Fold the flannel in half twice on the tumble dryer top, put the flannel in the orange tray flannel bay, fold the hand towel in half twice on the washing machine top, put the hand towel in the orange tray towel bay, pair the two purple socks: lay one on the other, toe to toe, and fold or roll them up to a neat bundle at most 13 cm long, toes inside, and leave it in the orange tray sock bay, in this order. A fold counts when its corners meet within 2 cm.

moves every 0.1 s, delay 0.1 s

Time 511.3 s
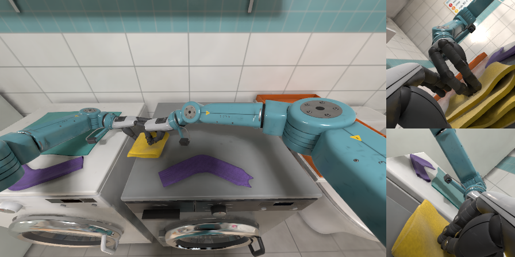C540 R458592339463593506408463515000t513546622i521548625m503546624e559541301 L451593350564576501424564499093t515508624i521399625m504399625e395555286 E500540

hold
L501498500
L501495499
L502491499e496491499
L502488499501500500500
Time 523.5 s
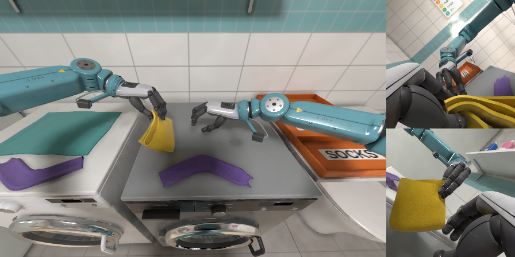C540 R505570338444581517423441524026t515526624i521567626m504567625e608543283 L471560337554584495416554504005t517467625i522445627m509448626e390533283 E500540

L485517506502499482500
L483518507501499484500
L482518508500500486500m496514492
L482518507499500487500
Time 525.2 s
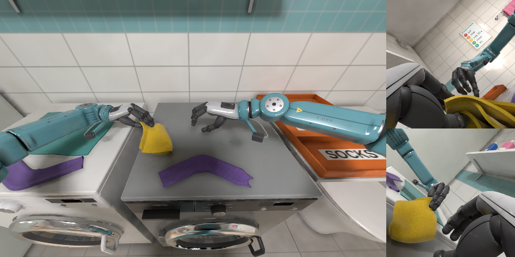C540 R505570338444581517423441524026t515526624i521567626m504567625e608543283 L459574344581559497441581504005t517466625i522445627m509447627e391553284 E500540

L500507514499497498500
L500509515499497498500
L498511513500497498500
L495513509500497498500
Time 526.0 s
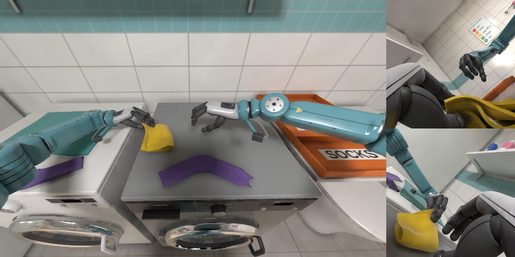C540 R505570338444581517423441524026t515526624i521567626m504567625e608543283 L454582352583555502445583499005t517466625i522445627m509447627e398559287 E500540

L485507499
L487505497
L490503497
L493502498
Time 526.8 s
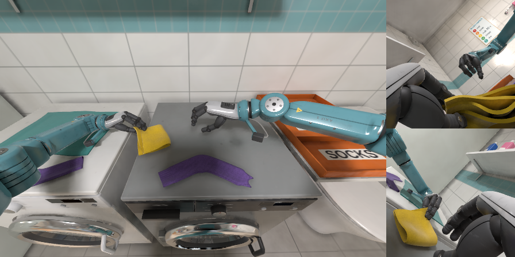C540 R505570338444581517423441524026t515526624i521567626m504567625e608543283 L447585351583555502445584499005t517466625i522445627m509447627e398561287 E500540

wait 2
Li496526488
Lt501475490i498516493m496507495
Lt498505499i500490500m496487500
Lt498528500i500470499m496465500
Lt498533499i499466498m497464498
Lt499531498i497472497
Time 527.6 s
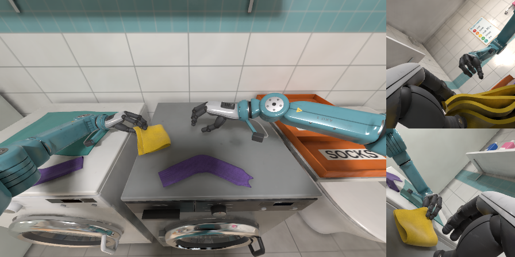C540 R505570338444581517423441524026t515526624i521567626m504567625e608543283 L447585351584555502445584499037t516479625i523428627m505425628e398561287 E500540

Lt500513499i498487498m499490498
Lt500503500i499497500m500499500
Lt501498501
Lt500498500
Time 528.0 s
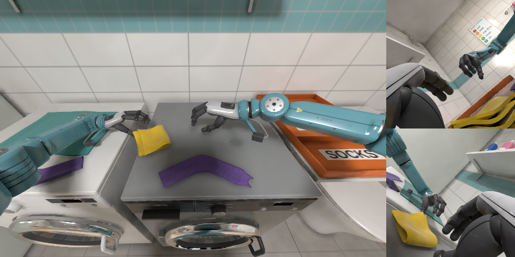C540 R505570338444581517423441524026t515526624i521567626m504567625e608543283 L447585351584555502445584499076t515499624i521408625m504409626e399561287 E500540

Li500501500
hold
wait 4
L497500500500499501500
L494500499
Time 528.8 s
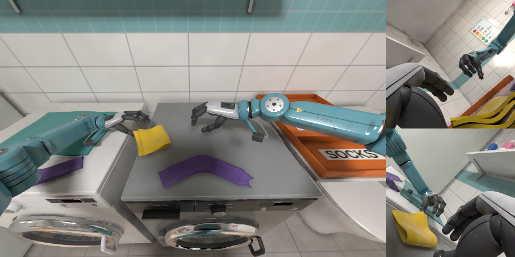C540 R505570338444581517423441524026t515526624i521567626m504567625e608543283 L446585351583555502445583498073t515497624i521409626m504409626e398560286 E500540

L491500498500498502500
L489500498500497504500
L487499498500497505500
L486498497500497506500
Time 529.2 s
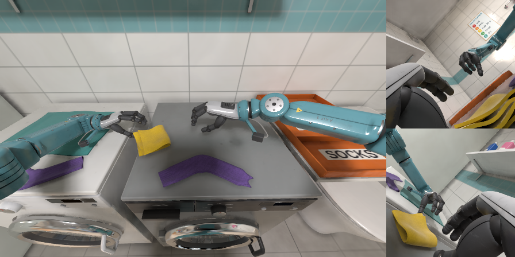C540 R505570338444581517423441524026t515526624i521567626m504567625e608543283 L442585351580559505441581496073t515497624i521409626m504409626e393559284 E500540

L487497497499496507500
L488495497499496508500
L489494496499496508500
L489494496499496507500e485485489
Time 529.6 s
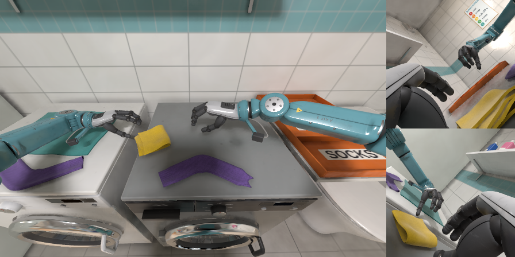C540 R505570338444581517423441524026t515526624i521567626m504567625e608543283 L436584349573568509433573492073t515497624i521409626m504409626e386554278 E500540

L491494497500497505500
L494496498500498503500
L497498499500499502500
hold
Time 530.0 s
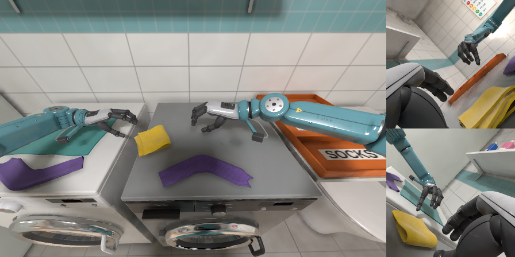C540 R505571338444581517423441524026t515526624i521567626m504567625e608543283 L433582349569572511429569489073t515497624i521409626m504409626e382550276 E500540

hold
hold
hold
L501503502500503501500t500493500i500505500m500505499
L501506503499506502500t500488500i500510500m500511499
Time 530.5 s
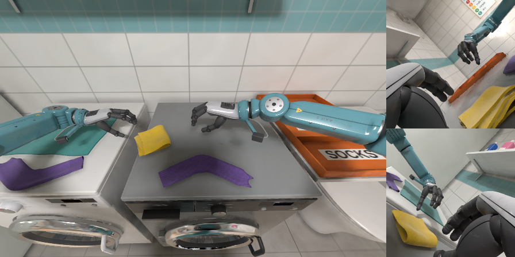C540 R505570338444581517423441524026t515526624i521567626m504567625e608543284 L433582349568572510428569490071t515496624i521410626m504410626e383550277 E500540

L501507504499508502500t500487500i500511500m500512500
L501506504499507502500t500488500i500511500m500512500
L501504502500505502500t500490500i500512500m500512500
L500502501500502501500t500491500i500512500m500511500
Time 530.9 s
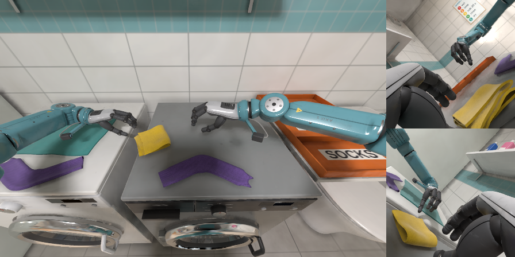C540 R505571338444581517423441524026t515526624i521567626m504567625e608543283 L434585350567574503426567496042t516482624i521424626m504425625e391552283 E500540

L500500500t500492500i500506500m500505500
Lt500498500i500504500m500503500
Lt500497500
Lt500499500i500504500m500502500
Lt500493498i500507498m500504499
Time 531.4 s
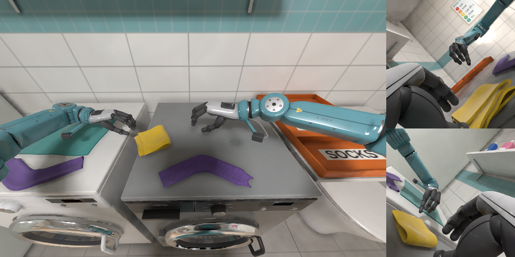C540 R505571338444581517423441524026t515526624i521567626m504567625e608543283 L434585350567574503426567497027t516475624i521433626m504432625e391552284 E500540

Lt500499500i500501500m500501500
Rt500502500i500496499m500498500 Li500498500
R497500503t500504500i500494499m500496500
R494501507500500499500t500504500i500494500 Lm500499500
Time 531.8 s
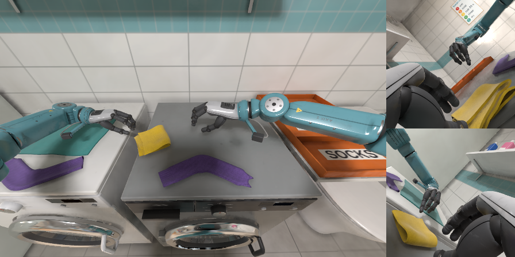C540 R504571339444581517423441524022t515527624i521564625m504566625e607543284 L434585350567574503426567497025t515474624i521434625m504433625e391552284 E500540

R490502510500499499500t500504500m500496500
R487502513500499498500t500503500i500496500m500496500
R484503516499498498500t500503500i500495500m500496500
R481504519499498497500t500503500i500495500m500496500
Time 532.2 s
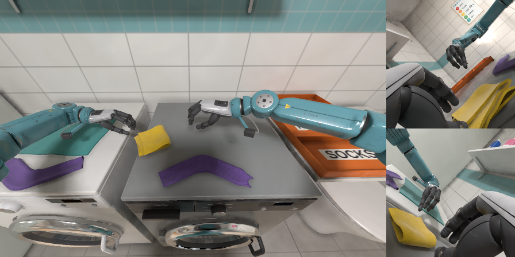C540 R499571344446583516421444523013t515531624i521559625m504561625e600543289 L434585350567574503426567497026t515474624i521433625m504433625e391552284 E500540

R480505519499498497500t500504500i500495500m500496500
R480505518500498497500t500504500i500495500m500496500
R480506517500498497500t500504500i500495500m500496500
R479507516500498497500t500504500i500496500m500495500
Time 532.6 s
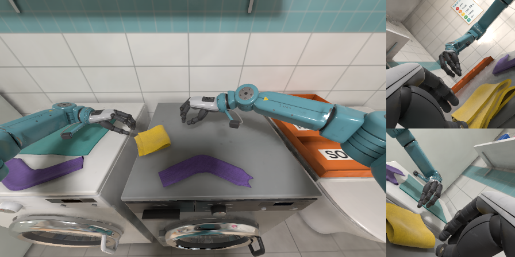C540 R491574352449585513418447521004t515536624i521553626m504556625e588544295 L434585350567575503426567497026t515474624i521433625m504433625e391552284 E500540

R477508514499498497500t500504500m500495500
R477509512499498497500t500504500m500495500
R477510510500498496500t500504500
R477511509500498496500t500504500
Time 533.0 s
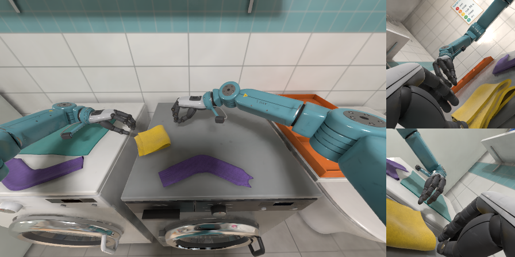C540 R481578357453588510414452518000t515540624i521551626m504551625e574546299 L434585350567575503426567497026t515474624i521433625m504433625e391551284 E500540

R477512509500498496500t501508498i499494498m501498499
R477512509500498496500t502519492i499486494m501494497
R479511507499498496500t503527487i498481491m501491495
R482510504499498497500t504528485i497480489m500491495
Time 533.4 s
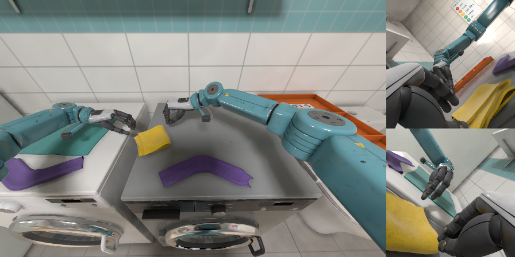C540 R472583360458590507411457516000t515544623i523549625m504548624e559547301 L434585350567574503426567497026t515474624i521433625m504433625e391551283 E500540

R486509502500499498500t505529484i496480489m500491495
R490507501500499498500
R495504500t506526486
hold
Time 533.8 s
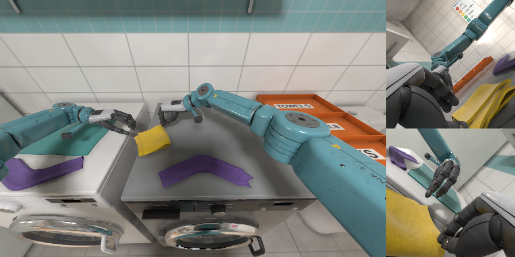C540 R467586361460591506410459514000t513547622i522549625m502547624e551548300 L434585350567574503426567497026t515474624i521433625m504433625e391552284 E500540

hold
hold
hold
R500501500
R500502500
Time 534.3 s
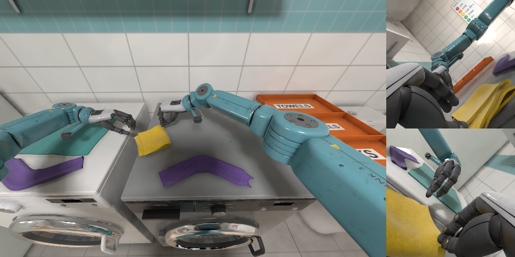C540 R467586361460591506410459514000t513547622i521549625m502547624e551548300 L434585350567574503426567497026t515474624i521433625m504433625e391552284 E500540

R499504500
R498505500
R498505499
R497505499500501500500
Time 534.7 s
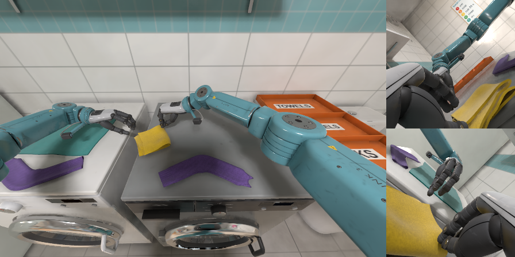C540 R467588361460591506410459514000t513547622i521549625m502547624e550549300 L434585350567574503426567497026t515474624i521433625m504433625e391552284 E500540

R496504498
R494502497
R493501497
R494500497i497478489
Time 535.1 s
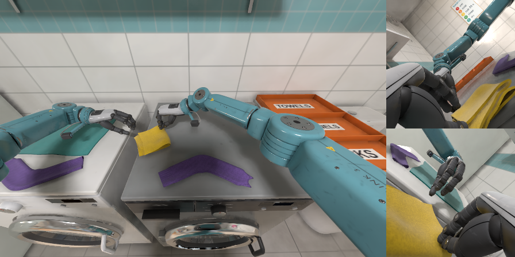C540 R464589360460591506410459515000t513547622i521549625m502547624e549549300 L434585350567574503426567497026t515474624i521433625m504433625e391552284 E500540

R495500497
R496499497t506525486
R496499497i497478488
hold
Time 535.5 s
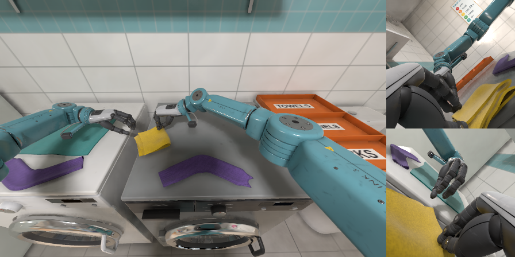C540 R463589358460591507410459515000t513547622i521548625m502547624e549549300 L434585350567574503426567497026t515474624i521433625m504433625e391552284 E500540

R499500499
Ri497479489
hold
hold
Rt506526486m503491495
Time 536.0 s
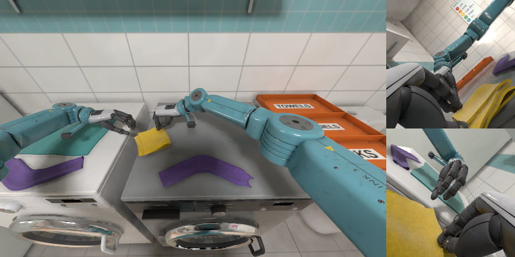C540 R462589358460591507410459515000t513547622i521547625m502547624e549549300 L434585350567574503426567497026t515474624i521433625m504433625e391552284 E500540

hold
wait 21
L501501500500498500500
R500501500 L502503501500497500500
R500503500 L504504501500495500500
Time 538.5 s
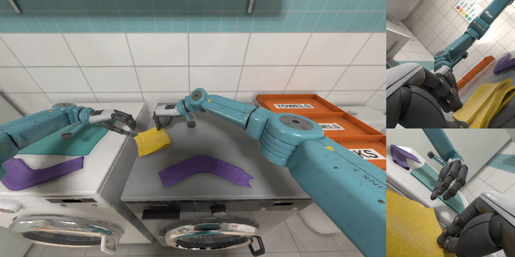C540 R462589358460591507410459515000t512547622i521547625m502547624e549549300 L434585350567575504426567495026t515474624i521433625m504433625e390552282 E500540

R500504500 L506505502500493500500
R499504500 L506506501500490500500
R499503500 L507506501500489500500
R500503499 L508506501501491500500
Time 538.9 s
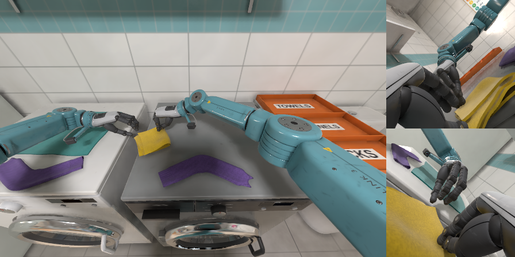C540 R462591358460591507410459515000t512547622i521547624m502547624e549550300 L437588351565575513427566485026t515474624i521433625m504433625e384552277 E500540

L508506502501494500500
L509506502500496499500
R500501500 L509505502
L510503502500500500500
